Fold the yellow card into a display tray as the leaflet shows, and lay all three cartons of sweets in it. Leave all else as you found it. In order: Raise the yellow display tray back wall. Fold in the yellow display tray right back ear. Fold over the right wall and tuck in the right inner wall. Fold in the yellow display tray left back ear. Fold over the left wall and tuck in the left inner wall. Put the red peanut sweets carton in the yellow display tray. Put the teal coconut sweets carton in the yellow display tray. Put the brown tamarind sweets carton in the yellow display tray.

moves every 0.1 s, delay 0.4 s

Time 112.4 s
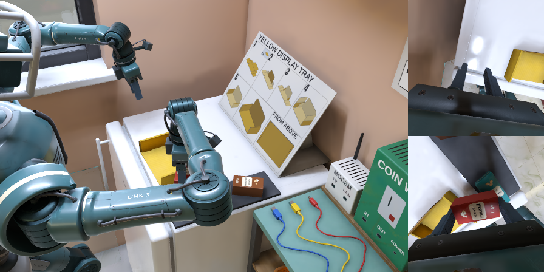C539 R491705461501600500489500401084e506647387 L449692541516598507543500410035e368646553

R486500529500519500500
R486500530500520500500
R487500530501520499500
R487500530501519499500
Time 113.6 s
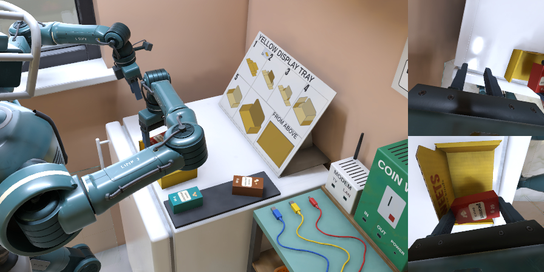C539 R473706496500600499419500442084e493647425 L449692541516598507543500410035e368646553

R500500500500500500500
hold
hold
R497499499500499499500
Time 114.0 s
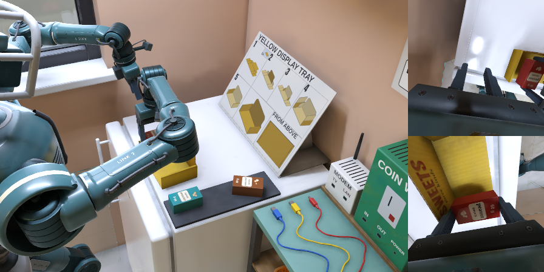C539 R470707502500600500410500456084e489648430 L449692541516598507543500410035e368646553

R494501498
R496510499500499500500
R500522500
R502527501e500510501
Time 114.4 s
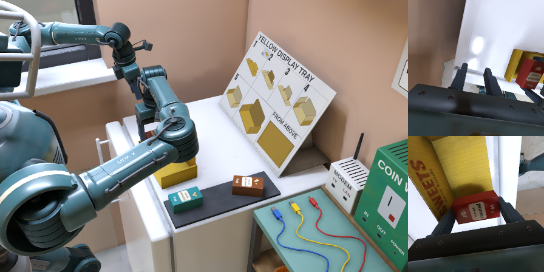C539 R470707502500600500410500456084e489648430 L449692541516598507543500410035e368646553

R502526501
R502519501
R501513500
R500506500
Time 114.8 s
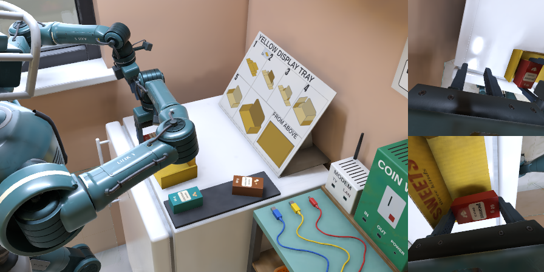C539 R469711502501600499411500455084e489650431 L449692541516598507543500410035e368646553

hold
hold
R500503500500500499514
R500503500500500499509
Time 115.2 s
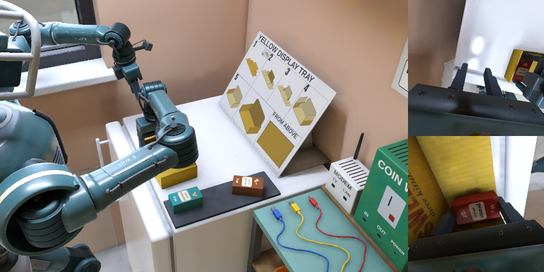C539 R469720502500600500411500455084e489653431 L449692541516598507543500410035e368646553

hold
hold
R500496500
R500481500
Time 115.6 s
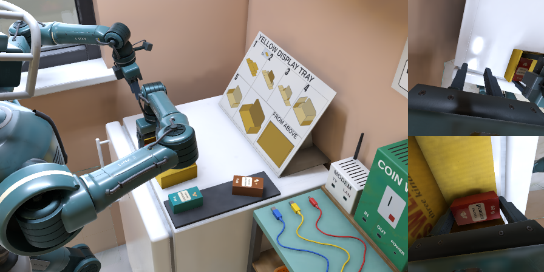C539 R469720502501600500411500455094e489653431 L449692541516598507543500410035e368646553

R500464500
R499455501
R499454500
R500455500500501500500
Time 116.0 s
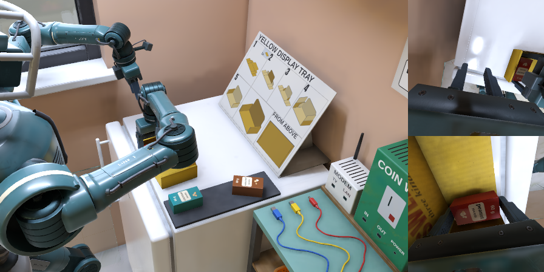C539 R469719502501600500411501455093e489653431 L449692541516598507543500410035e368646553

R502458497
R508469484499501500500
R515483469499501500500
R520494457500502501500
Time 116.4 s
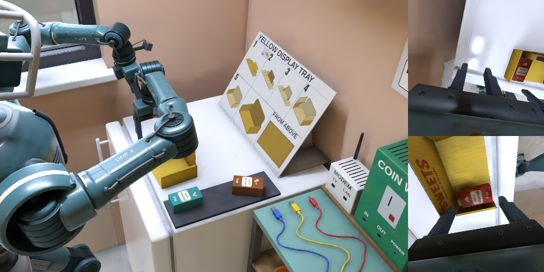C539 R469701502501600500411501455093e489645431 L449692541516598507543500410035e368646553

R522499451
R523500449
R523499449499501500500
R523499450
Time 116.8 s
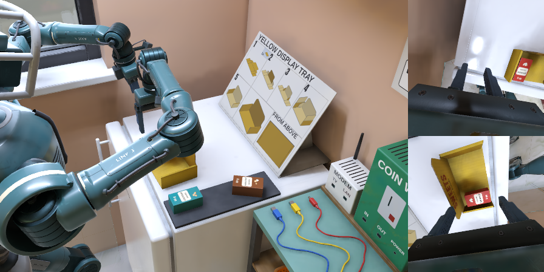C539 R473690494501600500410501457093e492638424 L449692541516598507543500410035e368646553

R522500451499501500500
R522502453500501500500e507503449
R521505457e503502453
R515515467499501500500e502508465
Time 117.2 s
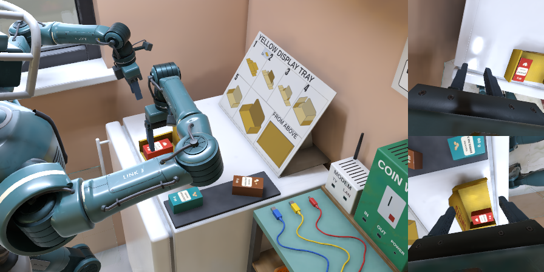C539 R484690470501600500409501458093e503639398 L449692541516598507543500410035e368646553

R509526478
R505537488499501500500
R502540495
R500527499500501500500
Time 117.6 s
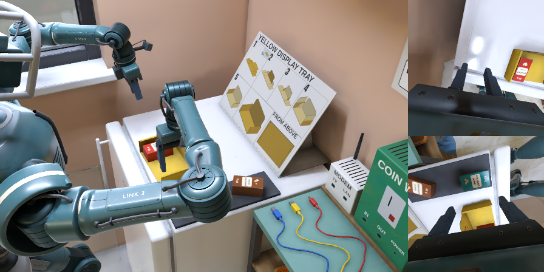C539 R491691454501600500409501460093e505640383 L449692540516598507543500410035e368646553

R500510501
hold
hold
R500509497500500500514
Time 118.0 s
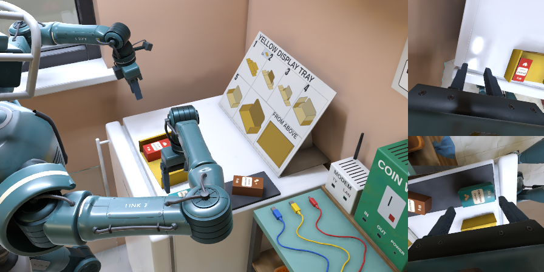C539 R493706449501600499408500461093e505647376 L449692541516598507543500410035e368646553

R500518495
R500524496
R499523498
R499518500
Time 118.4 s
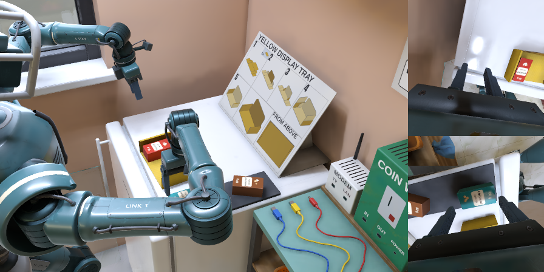C539 R493707450501600500408501461094e506648377 L449692541516598507543500410035e368646553

R500512499
hold
hold
R500500500
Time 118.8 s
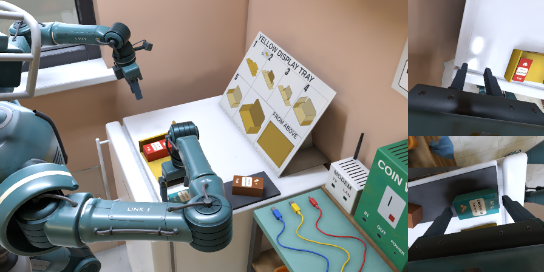C539 R492716448501600499408500461107e506652376 L449692541516598507543500410035e368646553

hold
R500500500500500500496
hold
R500500500500500500496
hold
R500500500500500500496
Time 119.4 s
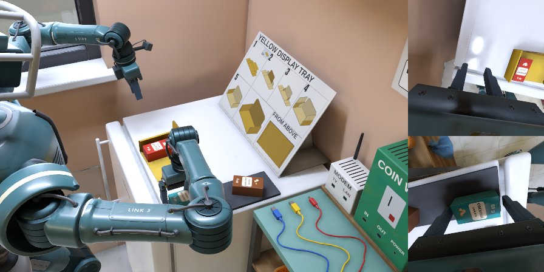C539 R493718448501600500408501461107e506653376 L449692541516598507543500410035e368646553

hold
R500500500500500500496
hold
R500500500500500500496
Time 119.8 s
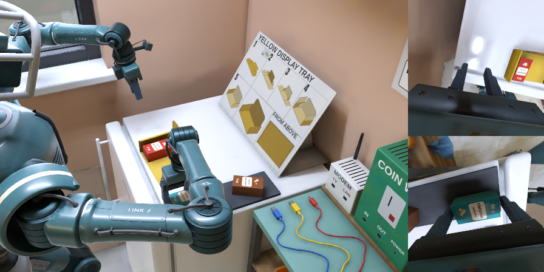C539 R493718448501600500408501461099e506653376 L449692541516598507543500410035e368646553

hold
R500500500500500500496
hold
R500500500500500500496
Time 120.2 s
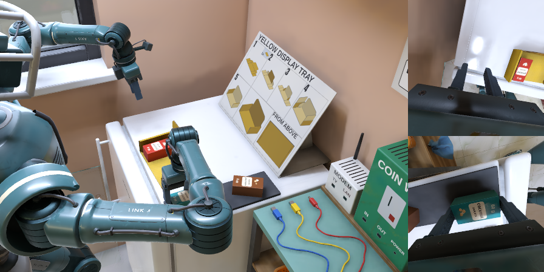C539 R493718448501600500408501461091e506653376 L449692541516598507543500410035e368646553

hold
R500497500500500500496
R501483500
R502466500500500500505e499483497
R501457501e498478499
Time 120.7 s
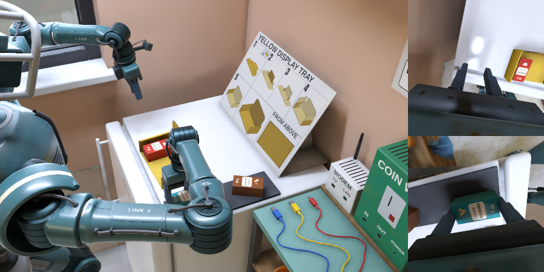C539 R493718448501600500408501461084e506653376 L449692541516598507543500410035e368646553

R499456502500499500500e498480500
R498458502e498483501
R497460504500499500500e497481505
R492472516500499501500
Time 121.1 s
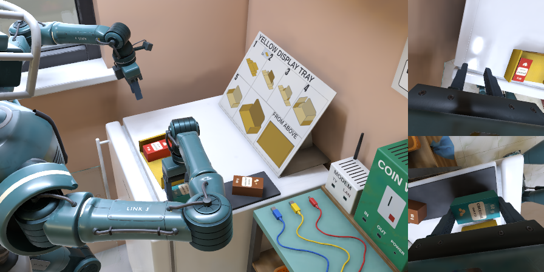C539 R493709448501600500408501461084e506650375 L449692541516598507543500410035e368646553

R485485531
R480494542500498500500
R479497546
R478499548500499500500
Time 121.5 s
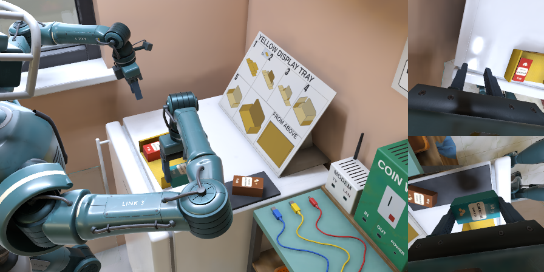C539 R492692450501600500408501460084e505642376 L449692541516598507543500410035e368646553

R478500548500499500500
R479502546
R482505541501499500500
R486514532501499500500
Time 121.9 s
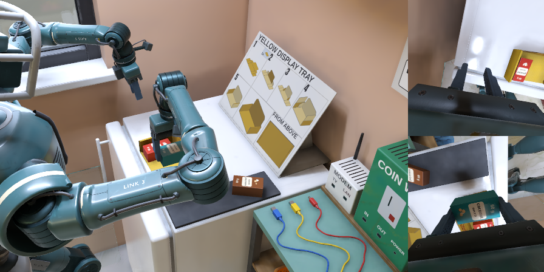C539 R484689467500600499409500458084e504639392 L449692541516598507543500410035e368646553

R490523522501498500500
R495533510e498514511
R498537503e501514504
R500526500
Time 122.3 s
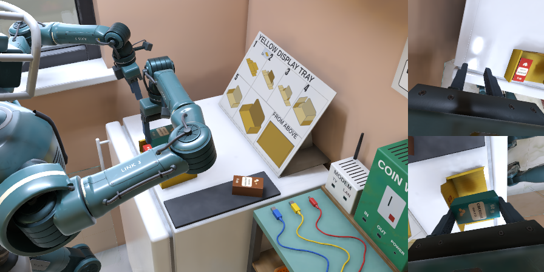C539 R476691485500600499410500457084e498639412 L449692541516598507543500410035e368646553

R500510500500499500500
hold
hold
hold
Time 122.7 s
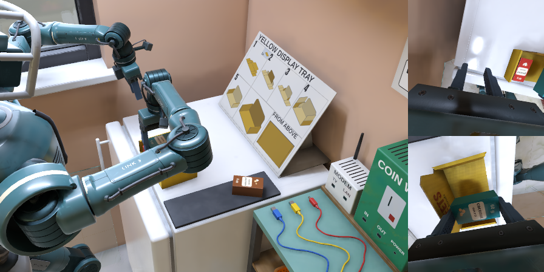C539 R474704489500600500411500455084e497644418 L449692541516598507543500410035e368646553

hold
R501513500
R503526501
R503531502
R502526502
R500519502
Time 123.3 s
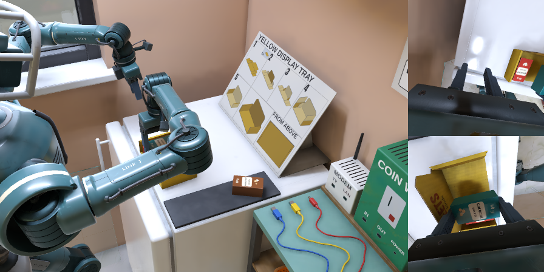C539 R474705489500600499411500455084e497645419 L449692541516598507543500410035e368646553

R500513501
hold
R500502500
hold
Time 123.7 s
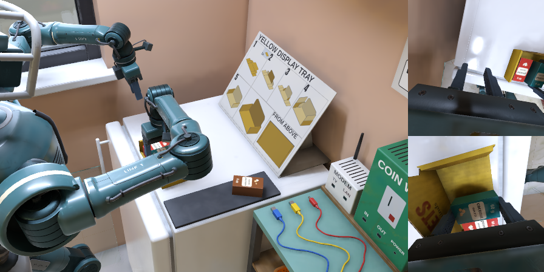C539 R475717490500600499411500455084e497652420 L449692541516598507543500410035e368646553

hold
R500500500500501500514
R500500500500501500509
hold
hold
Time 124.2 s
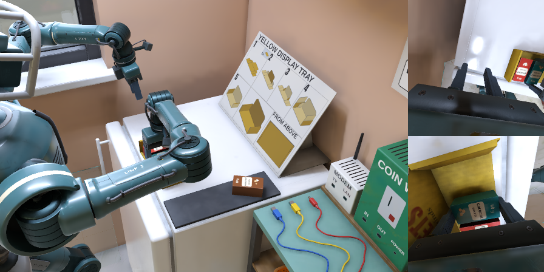C539 R475720490500600499411500455084e497653420 L449692541516598507543500410035e368646553

R501490500
R501472501
R502461496501502500500
R504465487500506500500
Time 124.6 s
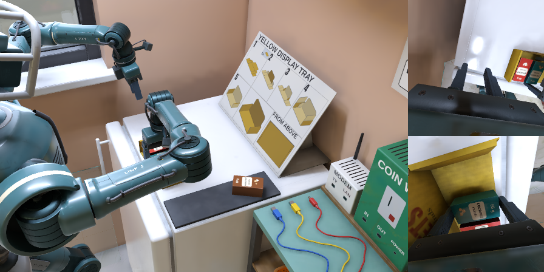C539 R475720490500600499411500455093e497653420 L449692541516598507543500410035e368646553

R510477473500509500500
R515489459500510500500
R520497449500510500500
R521500447499510500500
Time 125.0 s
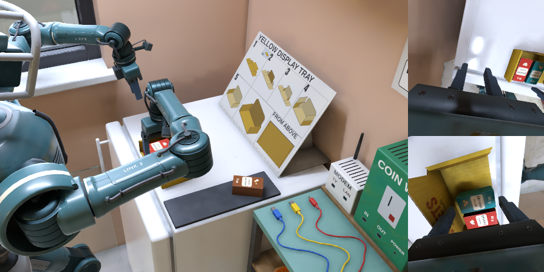C539 R476708489500600500410500457093e497648419 L449692541516598507543500410035e368646553

R524500453499511500500
R529501462499511500500
R536501475500510500500e502499469
R544501488500510500500
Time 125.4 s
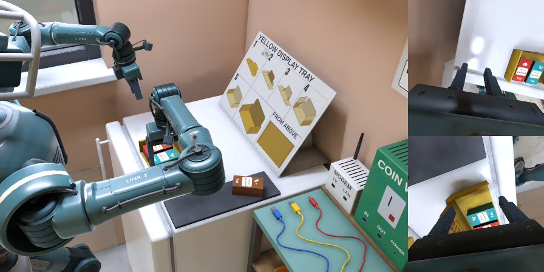C539 R482704471501600500404501470093e503644403 L449692541516598507543500410035e368646553

R551500500499510500500
R556501507499510500500
R557501510500510500500
R557500509500511500500
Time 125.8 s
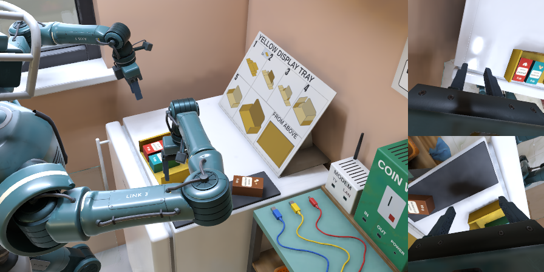C539 R495704458501600500401501485093e505645385 L449692541516598507543500410035e368646553

R554502509500511499500
R550506509500510499500
R537507507500508499500
R519504504
